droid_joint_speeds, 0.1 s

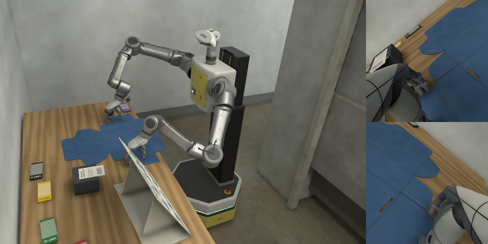R joints 94 55 -106 99 -111 49 -105, 626 -172 9, -14 0 -99, 99 0 -14, 28, tips 15 20 122, 16 82 124, 7 47 80, -11 43 71. L joints 30 46 -28 120 37 -91 46, 614 272 20, -9 0 -100, -99 5 9, 59, tips 12 -13 134, 25 -89 135, 6 -89 135, -11 -90 132. Torso joints 603. Base. Camera 963 1543 1009, -38 -78 -50, -91 41 5

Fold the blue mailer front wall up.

[0.03, 0.03, 0.00, 0.08, -0.04, 0.03, 0.06, 0.73, 0.000, 0.000, 0.000, 0.000, 0.000, 0.000, 0.000, 0.000, 0.000, 0.000, 0.000, 0.000, -0.02, 0.02, 0.02, 0.07, 0.00, -0.03, 0.02, 0.43, 0.000, 0.000, 0.000, 0.000, 0.000, 0.000, 0.000, 0.000, 0.000, 0.000, 0.000, 0.000, -0.001, -0.050, 0.000, 0.00]
